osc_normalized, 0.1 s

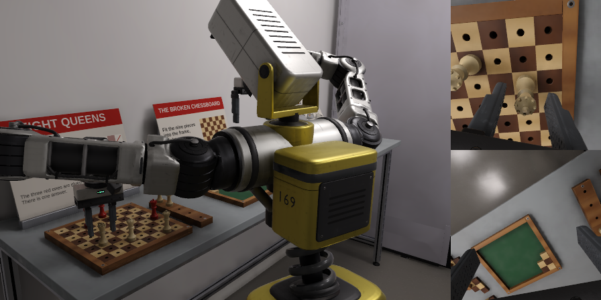R 387 -154 314, 0 0 -100, 0 100 0, 110. L 377 318 65, 0 0 -100, -1 100 0, 44. Base. Camera -553 506 488, 83 -50 -23, -51 -86 0

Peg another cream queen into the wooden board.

[0.000, 0.000, 0.000, 0.000, 0.000, 0.000, -1.00, 0.000, 0.000, 0.061, 0.000, 0.000, 0.000, 0.20, 0.000, 0.000, 0.000]
